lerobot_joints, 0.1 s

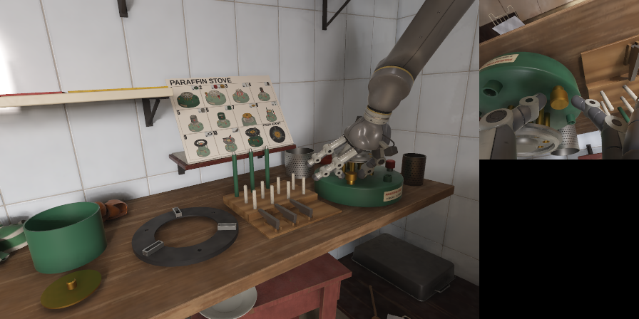R joints 20 31 29 122 -58 15 -38, 611 69 100, 38 9 -92, 0 100 10, 41, tips 0 -33 176, 30 125 157, 0 31 178, -30 124 157. Torso joints 804. Base. Camera -77 487 355, 96 -12 -25, -14 -99 -6
{"j1.pos": 20.0, "j2.pos": 31.1, "j3.pos": 29.4, "j4.pos": 121.7, "j5.pos": -58.4, "j6.pos": 15.1, "j7.pos": -38.3, "grip.pos": 27, "thumb_x.pos": 0.0, "thumb_y.pos": -33.1, "thumb_z.pos": 175.8, "index_x.pos": 30.3, "index_y.pos": 124.9, "index_z.pos": 156.9, "middle_x.pos": 0.0, "middle_y.pos": 30.9, "middle_z.pos": 178.3, "ring_x.pos": -30.3, "ring_y.pos": 124.3, "ring_z.pos": 157.0, "t1.pos": 804.2, "forward.pos": 0.0, "left.pos": 0.0, "turn_left.pos": 0.0}

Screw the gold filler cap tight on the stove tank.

{"j1.pos": 20.0, "j2.pos": 31.1, "j3.pos": 29.4, "j4.pos": 121.7, "j5.pos": -58.4, "j6.pos": 15.0, "j7.pos": -38.2, "grip.pos": 22, "thumb_x.pos": 0.0, "thumb_y.pos": -26.1, "thumb_z.pos": 175.8, "index_x.pos": 30.3, "index_y.pos": 124.8, "index_z.pos": 157.0, "middle_x.pos": 0.0, "middle_y.pos": 25.9, "middle_z.pos": 178.3, "ring_x.pos": -30.3, "ring_y.pos": 124.3, "ring_z.pos": 156.9, "t1.pos": 804.2, "forward.pos": 0.0, "left.pos": 0.0, "turn_left.pos": 0.0}
